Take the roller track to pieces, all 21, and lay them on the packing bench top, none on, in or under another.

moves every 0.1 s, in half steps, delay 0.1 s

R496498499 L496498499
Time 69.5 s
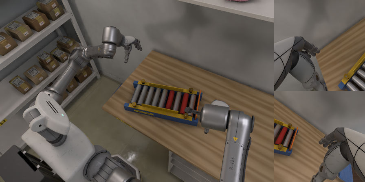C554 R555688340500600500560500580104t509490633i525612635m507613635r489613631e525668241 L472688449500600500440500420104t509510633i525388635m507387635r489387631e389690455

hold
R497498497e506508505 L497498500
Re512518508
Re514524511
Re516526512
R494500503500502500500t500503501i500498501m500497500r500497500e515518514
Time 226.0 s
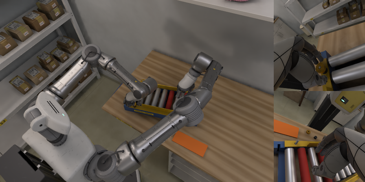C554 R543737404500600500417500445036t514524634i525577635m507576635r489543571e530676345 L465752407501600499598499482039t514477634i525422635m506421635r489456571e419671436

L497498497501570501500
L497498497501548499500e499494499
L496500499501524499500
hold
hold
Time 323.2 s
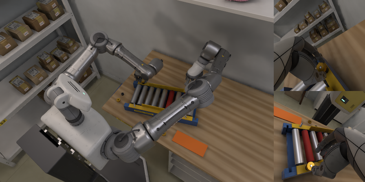C554 R558736424500600500416500445036t514524634i525577635m507576635r489543571e545675365 L480751452499600500587500451018t516467634i526432635m506433635r489456568e425671463

L499496499501434499500t503472489r500500497e513506493
L500498500499420499500t503472489r500499497
L497498500499416499500t503472489r500499497e500514503
L497498500499416499500t503472489r500499497
L497498500500416500500t503472489m498516493e488510510
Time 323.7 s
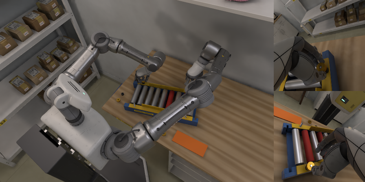C554 R558737424500600500416500445036t514524634i525577635m507576635r489543571e545676365 L480751452500600500600500509019t516467634i526432635m508433635r489455563e427670462

L497498500500416500500t503472489r500499498
L496498499499416499500t503471489r500498499
L496498499499416499500t503471489
L496498499499418499500t503471489
L497498497499418499500t503471488e447496527
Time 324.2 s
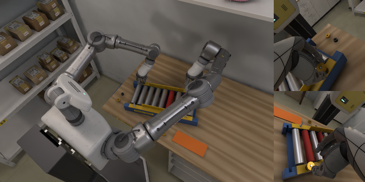C554 R558736424500600500416500445036t514524634i525577635m507576635r489543571e545676365 L480751452499600501559500581018t516467634i526432635m506434635r489453560e416672468

L497498497499418499500t503471488
L496498499499416499500t503471488m500514494
L496498499500416497500t503470488
L497500497500418497500t502470488
L497500497499418499500t502470489e433486516
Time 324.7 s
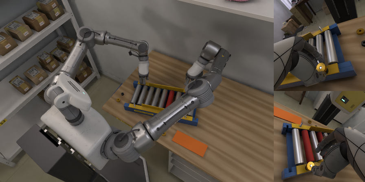C554 R558736424500600500416500445036t514524634i525577635m507576635r489543571e546675365 L480751452499600501487499599018t516468634i526433635m506434635r489453560e399667475

L497500497499418499500t502470488
L497500497500416497500t502470488
L497500494501418499500t502470488e484418474
L498500493501418499500t502470488
L500502492500418500500t502470488
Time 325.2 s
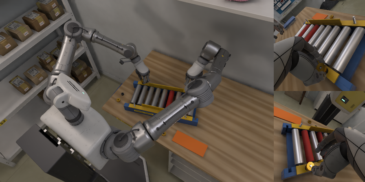C554 R558736425500600500416500445036t514524634i525577635m507576635r489543571e545675365 L480751452499600500427500569018t515468634i525433635m506434635r489453560e390655473

L498500490500418500500t502470489i498513496
L497498494503426500500t502469488i498511496m500512495e634390360
L497498497504442501500t503469489i498512496m500513494
L496498496504464501500t503469488i498513495
L496500496504484501500t503469488
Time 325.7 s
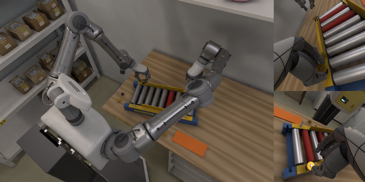C554 R558737424500600500416500445036t514524634i525577635m507576635r489543571e545675365 L480751452500600499400500507019t515470634i525435635m507435635r489453560e413626445

Lt503469488
L497498494501502501500t503469489m499514493
Lt503470489
Lt503470489
Lt501484496i499507498m499507497
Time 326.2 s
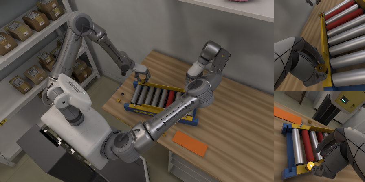C554 R558736424500600500416500445036t514524634i525577635m507576635r489543571e545675365 L480751452500600500400500500018t515469634i526435635m507435635r489453560e417624440

Lt500499500i500501500m501500500
Lt500501500i500499500m500499500
L496500496
Li500499500m500499500
Lt500500499i500499500
Lt499504500i500495500m500496500
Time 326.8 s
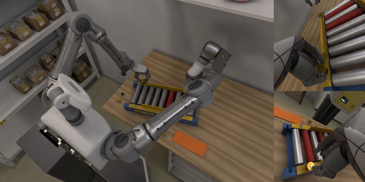C554 R558736424500600500416500445036t514524634i525577635m507576635r489543571e545675365 L480751452500600500400500500023t515471634i526433635m507432635r489453560e417624440

Lt499508500i500491500m500489499r500502505
Lt499505500i500492500m500489499r500501505
Lt500501500m500495500r500501506
Li500498500r500501505
Lr500502505
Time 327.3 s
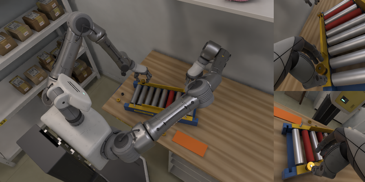C554 R558736424500600500416500445036t514524634i525577635m507576635r489543571e545675365 L480751452500600500400500501039t514477634i526423635m507421635r489455567e417624440

L499498499500510500500
L499498499500530500500r500501502
L498500496497556500500
L498500496497578500500
L496498504501590499500e365670655
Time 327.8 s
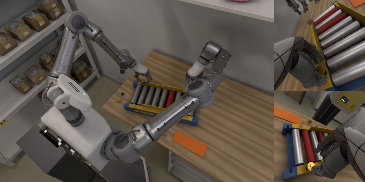C554 R558736424500600500416500445036t514524634i525577635m507576635r489543571e545676365 L481751450499600499404499529038t514476634i526423635m507422635r489457571e408629451

L493496513501596496500e407684619
L492496506499598499500m501500500
L491498495497602500500e525624535
L498500493497602500500
L503500494499602501500e585564492
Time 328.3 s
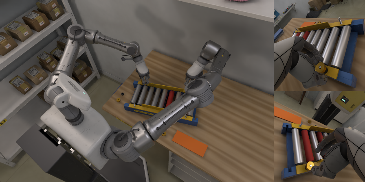C554 R558736425500600500416500445036t514524634i525577635m507576635r489543571e546675365 L480751452501600501462499593038t514477634i526423635m507423635r489457571e391665476

L501500496499602501500
L500498497500602503500e595534472
L498500496500600503500
L500498494500600503500e587510461
L498498496501600501500e579498459
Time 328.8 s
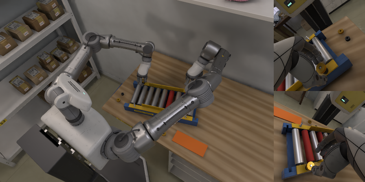C554 R558736424500600500416500445036t514524634i525577635m507576635r489543571e545675365 L480751452501600499558500581038t514477634i526423635m507422635r489457571e415677470

L500498497503600503500
L498498496503602503500e556500467
L498498496501602501500e546476466
L498498496503600500500e533470474
L497498497503600500500
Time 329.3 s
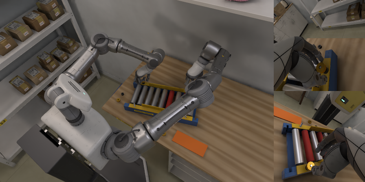C554 R558737424500600500416500445036t514524634i525577635m507576635r489543571e545676365 L480751452500600499599500513038t514477634i526423635m507422635r489457571e425674464

L497498497501592501500e505488494
L497502497501574501500
L497498497501548499500e496506504
L497498497501522499500
hold
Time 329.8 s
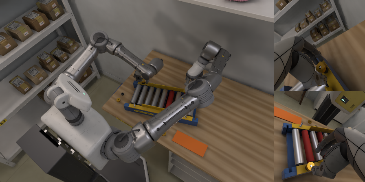C554 R558737424500600500416500445036t514524634i525577635m507576635r489543571e545675365 L480751452500600500587500450038t514477634i526423635m507422635r489457571e425671463

hold
L497498500500500500500
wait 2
Lt500497500i500502500m500503500
Lt501496500i500504500m500504500
Lt501496500m500504500
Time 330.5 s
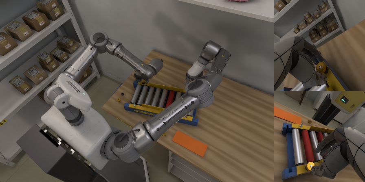C554 R558736424500600500416500445036t514524634i525577635m507576635r489543571e545675365 L480751452500600500586500450033t515474634i526425635m507425635r489457571e425671463

Lt501496500i500504500m500504500
Li500504500m500504500
Lt501497500i500504500m500504500
Lt501497500i500504500m500504500
Lt501496500i500499500m500505500
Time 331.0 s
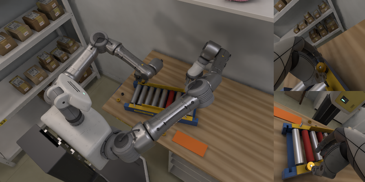C554 R558736424500600500416500445036t514524634i525577635m507576635r489543571e545675365 L480751452500600500586500450023t515469634i526430635m507430635r489457571e425671463

Lt500501500i499500500m500501500
Lt501491498i499505499m500504498r500500499
Lt502481494i498510497m499509496r500500497
Lt502479493i499511497m499510495
L499498499500492500500t502479493i499511497m500511495r500500497e507498496
L497498497500476500500t501480493m500511496r500500497e514484485
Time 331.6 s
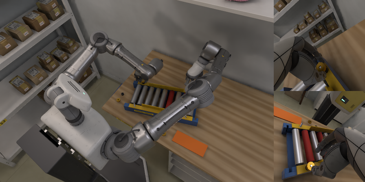C554 R558736424500600500416500445036t514524634i525577635m507576635r489543571e545675365 L480751452500600500587500450019t516467634i526431635m506432635r489457568e425671463

L497498500500456500500t501479493i498511497r500500497
L497498500500436500500t502476492i497513496m499513495r500499497e513504493
L499498499500422500500t502474490r500499497
L499500499500418500500t502472489i497515495m500514494r500499497
L497498500499418499500t502472489r500499497e493514507
